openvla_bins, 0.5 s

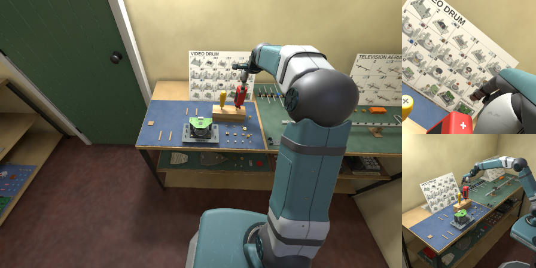R 201 -245 789, -7 59 81, 14 -79 59, 64, tips 15 -7 124, 15 100 125, 6 43 74. Base. Head 10 53. Camera 729, 0 -60 -80

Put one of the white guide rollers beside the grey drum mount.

149 165 99 129 134 126 70 128 144 128 128 113 128 128 128 128 128 128 128 128 128
